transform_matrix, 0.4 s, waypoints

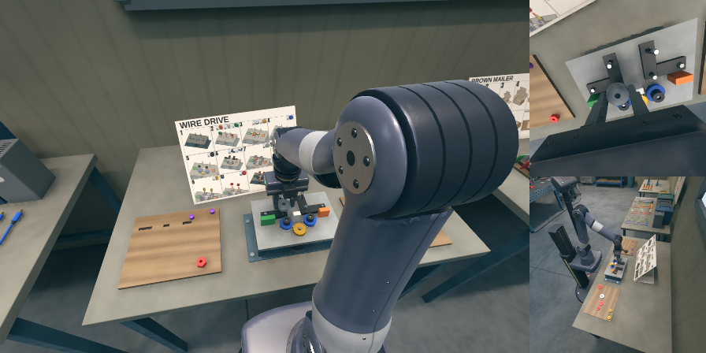R 413 15 140, 0 0 -100, 0 -100 0, 39. Base. Head -10 46. Camera 20 140 677, 69 -12 -72, -17 -99 0
matrix: 1.000 0.000 -0.002 0.413 0.000 -1.000 0.000 0.015 -0.002 0.000 -1.000 0.140; gripper: 0.039
base: 0.000 0.000 0.000
head: -0.170 0.802

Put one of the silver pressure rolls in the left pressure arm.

matrix: 1.000 0.000 -0.002 0.413 0.000 -1.000 0.004 0.016 -0.002 -0.004 -1.000 0.127; gripper: 0.000
